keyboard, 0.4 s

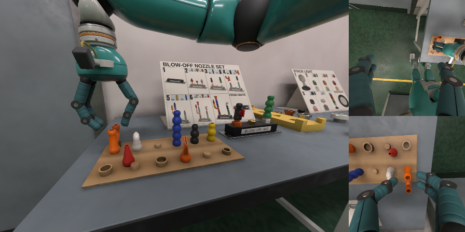R -143 78 252, 0 100 0, -97 0 -25, 38, tips 0 -28 146, 12 27 146, -12 27 146. L -335 -174 192, 0 100 0, 96 0 27, 126, tips 0 75 145, 12 -74 147, -12 -74 147. Base. Head -16 15. Camera 164, 0 26 97, 100 0 0

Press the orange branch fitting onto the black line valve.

R> f24 x7 thumb 0 6 -1 index 0 -5 -1 middle 0 -5 0
